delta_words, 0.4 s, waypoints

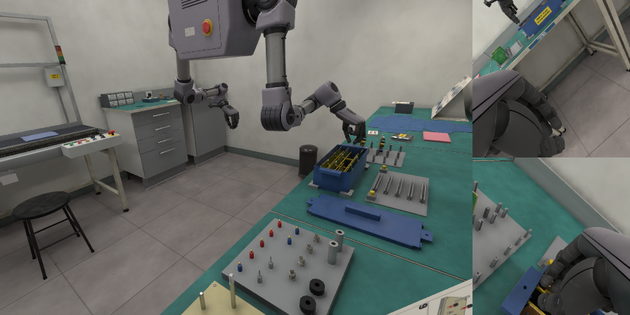R 460 311 927, 2 100 -2, 86 -3 -51, 7, tips 15 36 124, 21 59 126, 5 58 125, -11 40 66, -27 38 59. L -47 355 1457, 10 99 -3, -69 9 72, 8, tips 15 -35 124, 21 -58 125, 5 -58 125, -11 -40 66, -27 -38 59. Base. Camera 427, -2 36 93, 100 6 0

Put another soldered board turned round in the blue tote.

R right 100 up 4 away 66 cw 2 tipright 1 open 1t500499500i500501499m500502500r500500500l500500500 L away 1 close 1t500500500i500500500m500500500r500500500l499500500 B500500500
